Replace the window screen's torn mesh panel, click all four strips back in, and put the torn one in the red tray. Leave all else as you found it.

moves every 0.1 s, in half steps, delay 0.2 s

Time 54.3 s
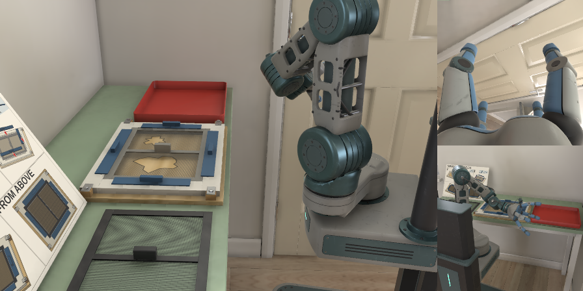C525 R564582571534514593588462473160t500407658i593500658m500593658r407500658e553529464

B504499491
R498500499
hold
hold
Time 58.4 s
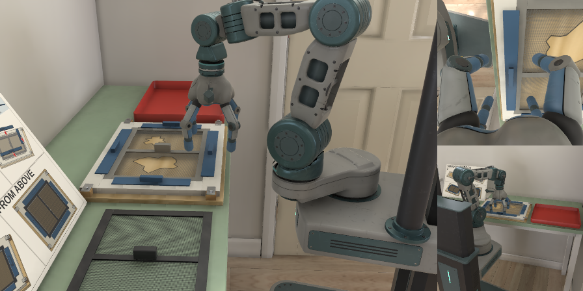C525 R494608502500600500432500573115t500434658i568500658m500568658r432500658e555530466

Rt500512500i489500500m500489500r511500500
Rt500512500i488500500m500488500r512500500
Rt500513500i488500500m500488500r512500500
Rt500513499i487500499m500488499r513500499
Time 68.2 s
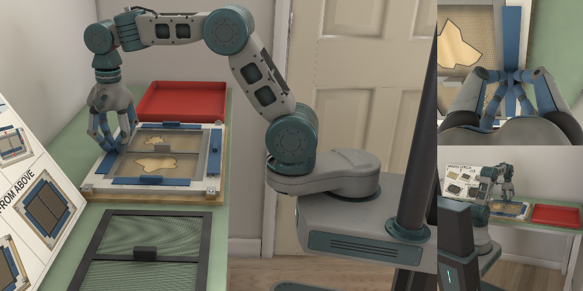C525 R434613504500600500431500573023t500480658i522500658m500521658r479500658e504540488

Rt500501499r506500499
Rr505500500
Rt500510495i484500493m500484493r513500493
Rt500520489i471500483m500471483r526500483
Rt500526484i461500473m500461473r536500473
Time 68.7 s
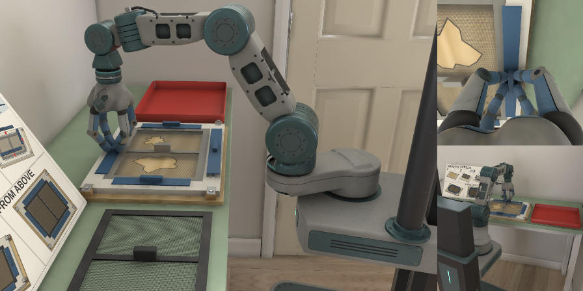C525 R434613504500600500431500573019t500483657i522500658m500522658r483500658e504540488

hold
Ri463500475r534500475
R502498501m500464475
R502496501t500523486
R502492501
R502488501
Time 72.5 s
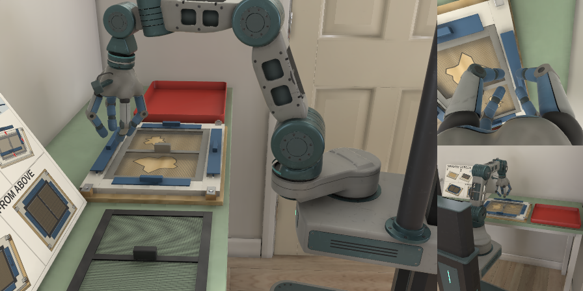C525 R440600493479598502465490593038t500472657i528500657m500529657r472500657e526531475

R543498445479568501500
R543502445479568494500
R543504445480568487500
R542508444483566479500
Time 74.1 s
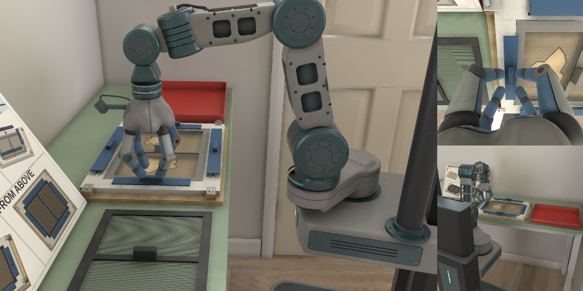C525 R463609463500600500573500569037t500472657i528500657m500528657r472500657e534531464

R499516502t500504500i496500500m500495500r504500500
R500508500t500504500i496500500m500495500r504500500
R500504500t500504500i496500500m500495500
Rt500504500i495500500m500501500r504500500
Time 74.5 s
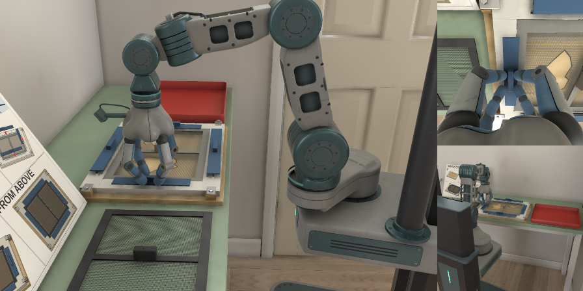C525 R463613463500600500573500569025t500478657i523500657m500522657r477500657e532531464

Rt500505500i501500500m500501500r504500500
Rt500499500
Rt500499500r504500500
Rr502500500
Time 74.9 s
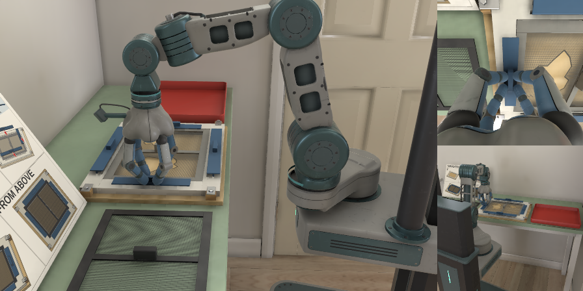C525 R463613463500600500573500569023t500481657i522500657m500523658r481500657e533531464

Rt500511495i485500493m500486493r513500493
Rt500520489i471500484m500472484r527500483
Rt500526484i462500474m500463474r536500473
R500498500t500523486i464500476m500465476r534500475
R500494500
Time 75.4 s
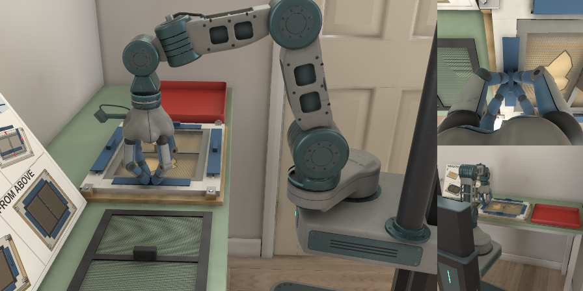C525 R463614463500600500573500569015t500485656i519500656m500519656r485500656e532531464

R500490500r533500476
R500486500
R500486500
R500492500
R500492500
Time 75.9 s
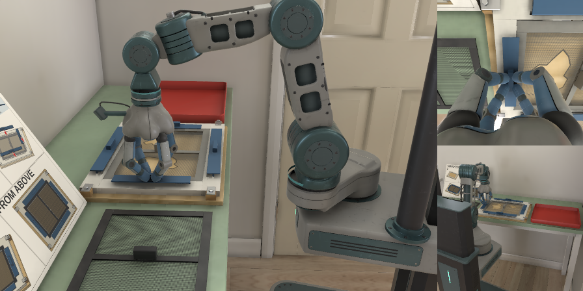C525 R463611463500600500573500569015t500485656i519500656m500519656r485500656e533531464

hold
R500496500
hold
hold
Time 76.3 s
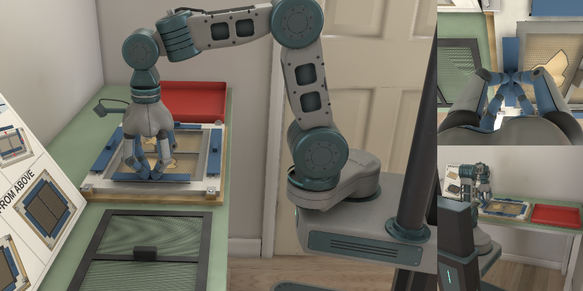C525 R463610463500600500573500569015t500485656i519500656m500519656r485500656e533531464

hold
R501500496
R500500490
R500502487
R500506490
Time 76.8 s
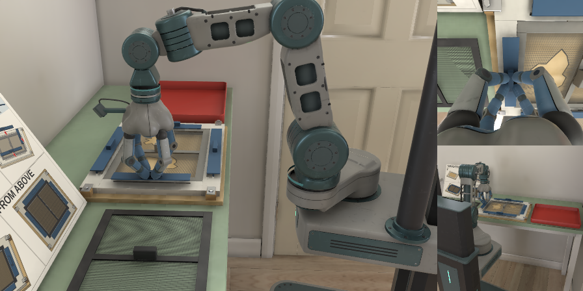C525 R463610463500600500573500569015t500485656i519500656m500519656r485500656e533531464

R499508494
R500506497
R500504500
hold
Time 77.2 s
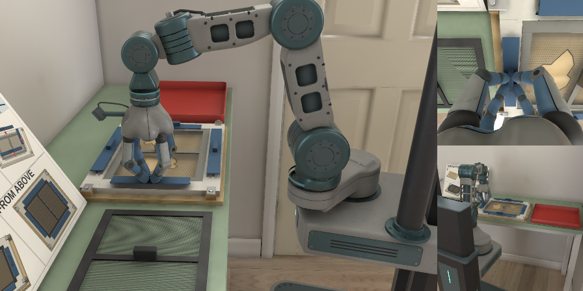C525 R463611461500600500573500569015t500485656i519500656m500519656r485500656e533531463

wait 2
Rt500512494i481500490m500481490r518500490
R497500500t500501500i500500499m500501500r499500500
Rt500498500i502500500m500502500r498500500
R499498502t500496500i504500500m500504500r496500500
R500486500t500491500i507500500m500507500r492500500
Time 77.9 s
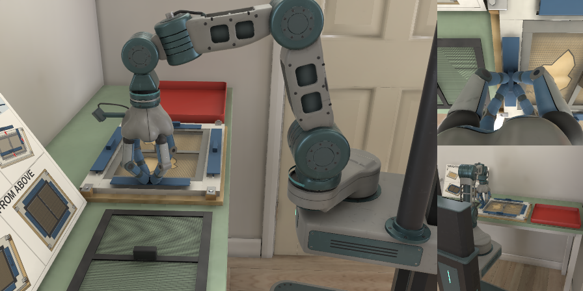C525 R462612461500600500573500569017t500484656i520500656m500520656r484500656e533531463

R500470503500500503500t500489501i509500501m500509501r490500501
R502456517501500508500i506500501r491500501
R503450538502500514500t500497501i501500501m500501501r496500501
R505458568503500525500
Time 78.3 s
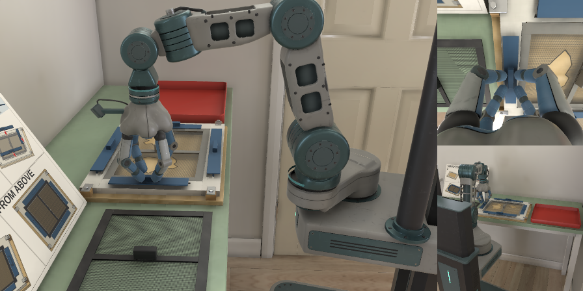C525 R462608461499600500573501569036t500474657i528500657m500528657r475500657e535530463

R505472593505500532500e570492502
R507480610509500530500
R505484613514500524500
R503488615514502514500
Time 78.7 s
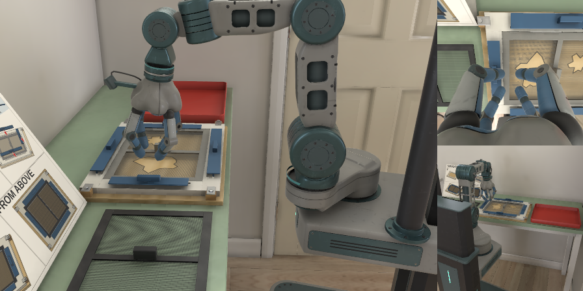C525 R463600477480598503571513569037t500472657i528500658m500528658r472500657e548529464

R503492615513502503500
R502498616511502499500
R501504618510502497500
R502508616505502491500
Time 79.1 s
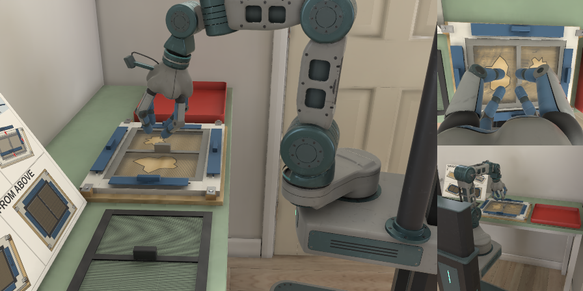C525 R463597501472595512571512570037t500472657i528500658m500528658r472500657e547529468

R502514616499502482500
R499518614490500474500
R498520608484500469500
R499524591481500472500
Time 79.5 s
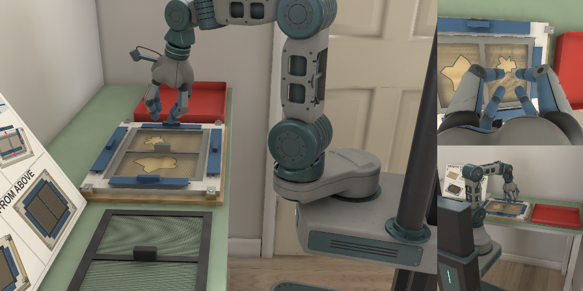C525 R464600526481597513572504569037t500472657i528500658m500528658r472500657e534529481

R499530566483500479500
R501532534491500488500
R500530513
R500516500500500500500
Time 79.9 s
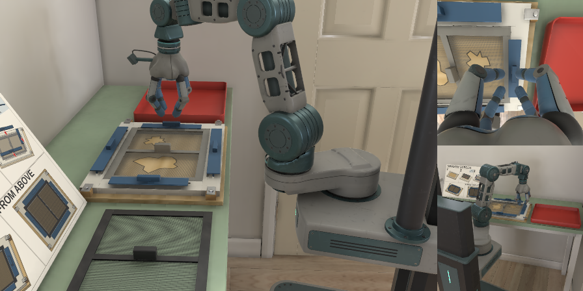C525 R465604542498600501572500569037t500472657i528500658m500528658r472500657e522533496

hold
R500500500
hold
hold
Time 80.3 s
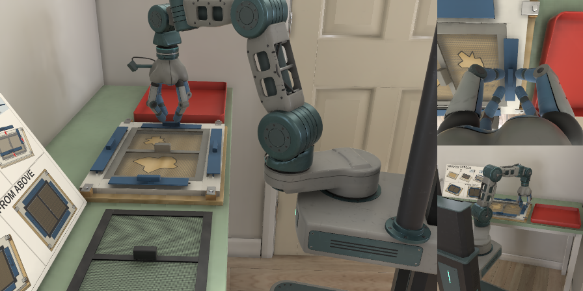C525 R465608543500600500572500569037t500472657i528500658m500528658r472500657e520533498

R503514500t500505500i495500500m500495500r505500500
R504526498
R503528500t500505500i495500500m500495500r505500500
R501520498t500505500i495500500m500495500r505500500
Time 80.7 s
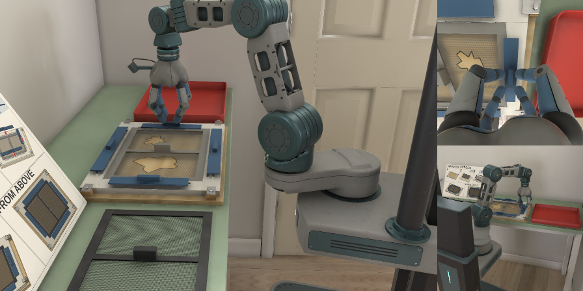C525 R465611543500600500572500569030t500476658i525500658m500525658r475500657e520533498

Rt500505500i495500500m500495500r505500500
Rt500505500i499500500m500495500r505500500
Rt500505500i500500499m500500499r505500500
Rt500505498i492500497m500492497r506500497
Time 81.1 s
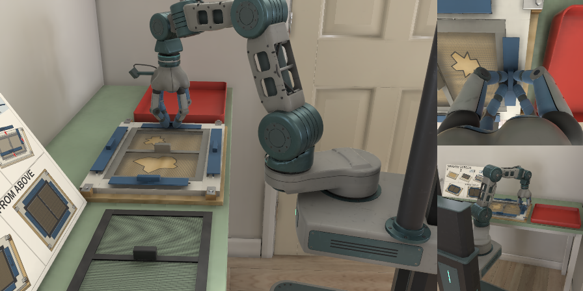C525 R465613543500600501572500569021t500481658i522500658m500521658r480500658e520534498

Rt500514492i476500488m500477488r521500488
R500504500t500521486i464500477m500464477r532500478
Rt500524484i461500473m500461473r535500475
hold
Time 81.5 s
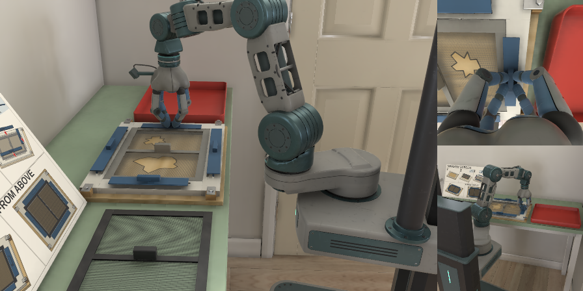C525 R465613543500600501572500569016t500484656i520500657m500519657r484500656e520534498

Rt500522486i463500474m500463474r533500476
Ri464500475
R500498500
R500496500
R500492500
R500488500
R500484500
R501490498
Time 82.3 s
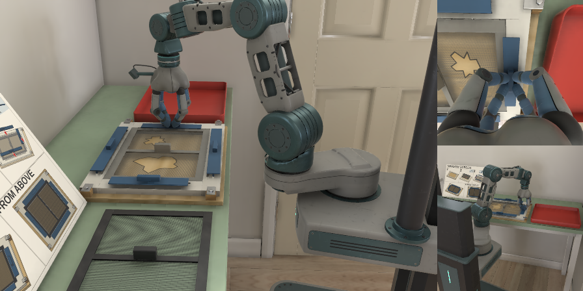C525 R465613543500600501572500569015t500485656i519500657m500519657r484500656e520534498

R500494500
R500494500
hold
hold
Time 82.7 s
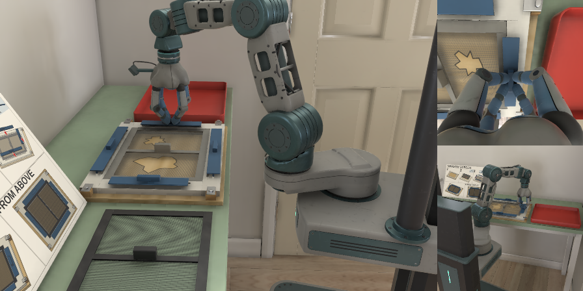C525 R465611543500600500572500569015t500485656i519500657m500519657r484500656e520533498

hold
R501500508
R502500514
R500502516
R500504513
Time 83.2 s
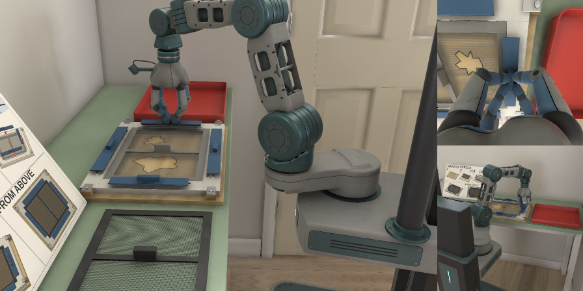C525 R465610544500600500572500569015t500485656i519500657m500519657r484500656e520534499

R499506507i463501475m501463474r533501476
R500506503i463501475m501463474r533501476
Ri463501475m501463474r533501476
R500502500i463501475m501463474r533501476
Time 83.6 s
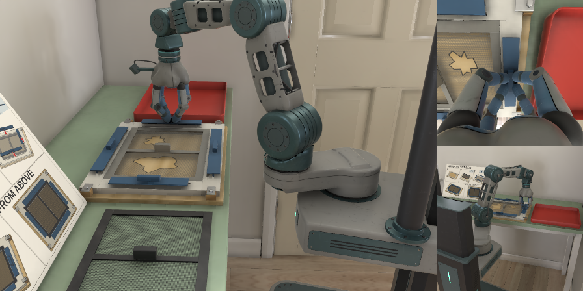C525 R465611546500600500572500569015t500485656i519500657m500519657r484500656e519534500

Ri463501475m502463474r533501476
Ri463501475m502463474r533501476
Ri463501474m502463474r533501476
Rt500511494i480501489m501480489r518501490
Rt500500501i500500501m500501500r501500500
R498500499t500498500i502500500m500502500r498500500
Rt500496500i504500500m500504500r496500500
R498492499t500489499i510500499m500510499r489500499
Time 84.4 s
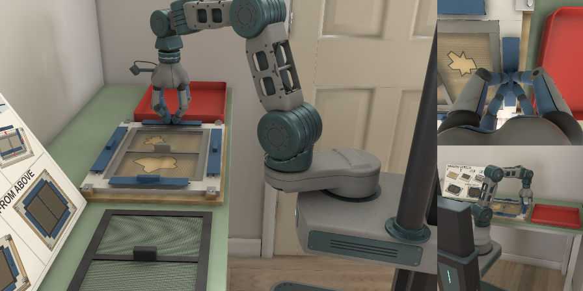C525 R465612546500600500572500569017t500484656i520500657m500520657r484500656e519534500

R500474500t500484500i515500500m500514500r484500500
R500458487502502507500t500486501i512500500m500511500r486500501
R501452463509500517500t500494501i504500500m500504500r493500501
R504456427515500527500
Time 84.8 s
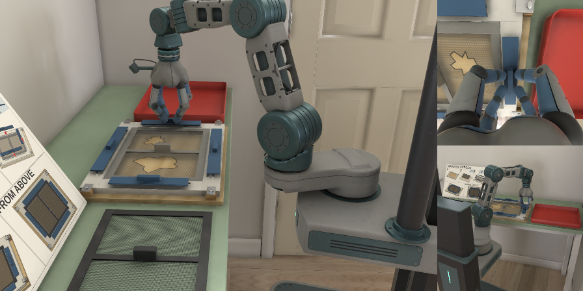C525 R465609546500600500572500569036t500473656i529500657m500529657r474500656e520534500

R503470396514502531500m500499500
R501486379506502528500
R502500374496498518500
R502510384489496511500
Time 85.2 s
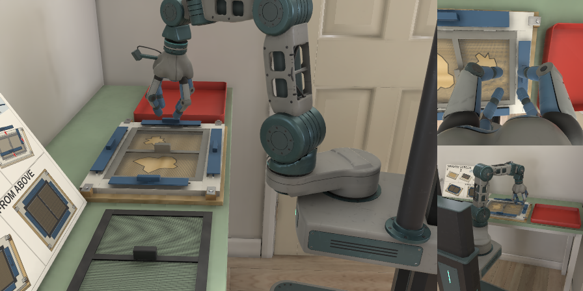C525 R465601529480598509572508569047t500467657i533500657m500533657r467500657e538529479

R501518402487496510500e533500458
R500522429490498510500
R501526460493498505500
R500522490
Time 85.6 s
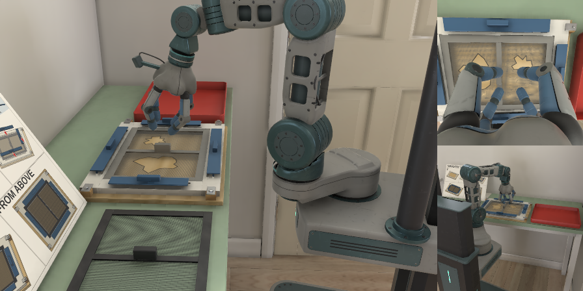C525 R465603506471596503570519569047t500467657i533500657m500533657r467500657e546529469

hold
R500500500499500502500
hold
hold
